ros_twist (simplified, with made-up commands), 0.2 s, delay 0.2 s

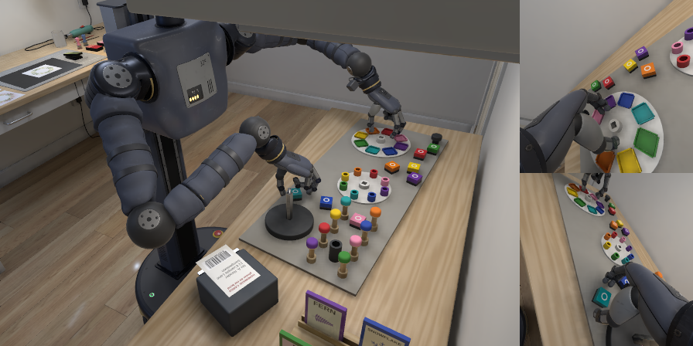R 419 7 835, 0 -1 -100, 72 70 -1, 53, tips 15 13 124, 23 80 125, 6 81 125, -10 40 66, -21 39 60. L 508 393 853, 0 0 -100, -100 -7 0, 52, tips 15 -12 124, 24 -79 125, 6 -80 125, -10 -40 66, -22 -39 60. Base. Camera 838 -716 1479, -49 66 -58, 82 57 -4

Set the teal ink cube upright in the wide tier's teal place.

right_twist: {linear: {x: 0.000, y: 0.000, z: 0.000}, angular: {x: 0.00, y: 0.00, z: 0.00}}
right_gripper: {position: 0.053}
right_thumb: {thumb_x: 0.000, thumb_y: 0.000, thumb_z: 0.000}
right_index: {index_x: 0.000, index_y: 0.000, index_z: 0.000}
right_middle: {middle_x: 0.000, middle_y: 0.000, middle_z: 0.000}
right_ring: {ring_x: 0.000, ring_y: 0.000, ring_z: 0.000}
right_little: {little_x: 0.000, little_y: 0.000, little_z: 0.000}
left_twist: {linear: {x: 0.000, y: -0.003, z: -0.027}, angular: {x: 0.00, y: 0.00, z: 0.00}}
left_gripper: {position: 0.044}
left_thumb: {thumb_x: 0.000, thumb_y: -0.011, thumb_z: 0.000}
left_index: {index_x: 0.000, index_y: 0.000, index_z: 0.000}
left_middle: {middle_x: 0.000, middle_y: 0.008, middle_z: -0.002}
left_ring: {ring_x: 0.000, ring_y: 0.000, ring_z: 0.000}
left_little: {little_x: 0.000, little_y: 0.000, little_z: 0.000}
cmd_vel: {linear: {x: 0.000, y: 0.000}, angular: {z: 0.00}}
